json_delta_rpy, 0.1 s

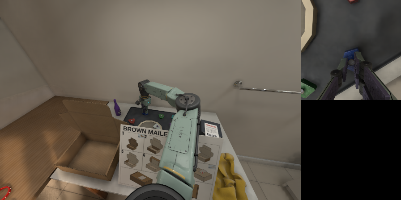R 841 114 774, 0 0 -100, 68 73 0, 12. Base. Camera 242 9 1360, 79 8 -61, 11 -99 0

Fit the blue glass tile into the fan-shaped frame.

{"arm": {"position": {"x": -1.2, "y": -0.4, "z": 5.1}, "rotation": {"roll": -0.1, "pitch": -0.1, "yaw": -1.5}, "grip": 0.08}}
